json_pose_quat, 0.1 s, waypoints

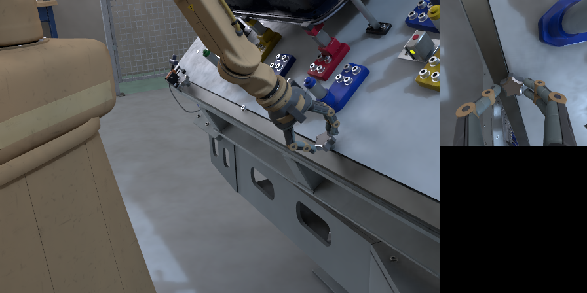R 322 -436 757, 53 -46 -71, 40 -61 69, 35, tips 0 -27 122, 10 22 123, -10 22 123. Camera -496 -622 1061, 84 40 -35, 41 -91 -8
{"arm": {"position": [0.322, -0.436, 0.757], "rotation": [0.326, 0.876, 0.299, 0.190], "gripper": 0.035, "thumb": [0.000, -0.027, 0.122], "index": [0.010, 0.022, 0.123], "middle": [-0.010, 0.022, 0.123]}}

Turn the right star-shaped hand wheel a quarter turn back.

{"arm": {"position": [0.310, -0.426, 0.773], "rotation": [0.324, 0.876, 0.301, 0.190], "gripper": 0.037, "thumb": [0.000, -0.029, 0.122], "index": [0.010, 0.023, 0.123], "middle": [-0.010, 0.024, 0.123]}}
